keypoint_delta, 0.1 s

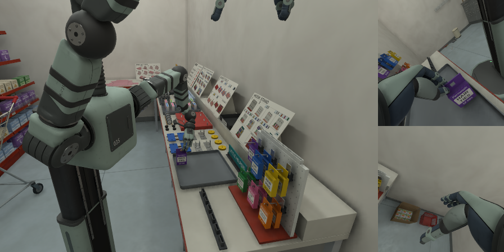R 90 -32 375, 0 100 0, 96 0 -28, 81, tips 13 -10 103, 18 89 104, 3 89 105, -11 90 102. L -27 589 1102, -20 96 -18, -15 15 98, 0, tips 13 -34 104, 20 -44 105, 4 -44 106, -8 -34 52. Base. Camera 1523, 0 38 93, 100 0 0

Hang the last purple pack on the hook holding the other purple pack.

R500500500 L501461499499500500499500500t501492497i499504498m500505498r500500498
